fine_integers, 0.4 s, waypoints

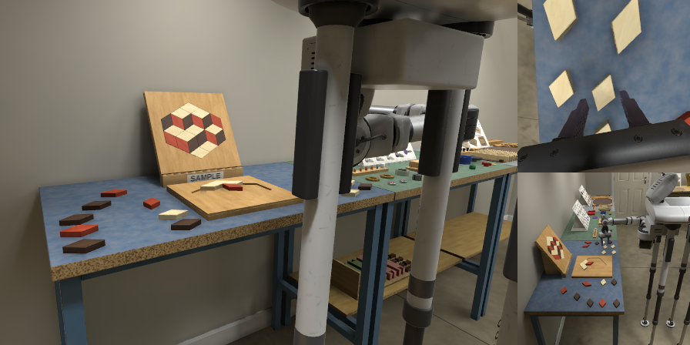R 561 -334 45, 0 0 -100, 91 42 0, 52. Base. Camera -232 492 300, 81 -54 -21, -55 -84 2
56054,-33417,4475,-16857,-26479,-46,5219,0,0,0

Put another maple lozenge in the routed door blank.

56036,-33338,3196,-16891,-26468,-3,5219,7,6,0
